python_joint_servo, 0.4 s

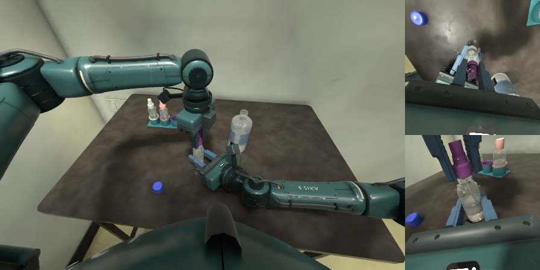R joints 55 36 -96 119 -30 -37 -91, 424 52 34, 63 75 -21, 76 -65 0, 33. L joints 94 24 -90 102 94 -91 143, 423 48 103, 0 0 -100, 91 -42 0, 22. Torso joints 269. Base. Head 5 45. Camera 109 7 442, 70 6 -71, 9 -100 0
right.servo_j([0.961, 0.635, -1.683, 2.075, -0.521, -0.645, -1.593])
right.gripper.move(0.033)
left.servo_j([1.642, 0.417, -1.579, 1.773, 1.640, -1.583, 2.494])
left.gripper.move(0.022)
torso.move(0.269)
base.move(0.000, 0.000, 0.000)
head.move(0.088, 0.786)

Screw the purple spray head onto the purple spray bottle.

right.servo_j([0.967, 0.635, -1.685, 2.079, -0.511, -0.649, -1.599])
right.gripper.move(0.000)
left.servo_j([1.636, 0.420, -1.594, 1.776, 1.633, -1.559, 2.585])
left.gripper.move(0.000)
torso.move(0.267)
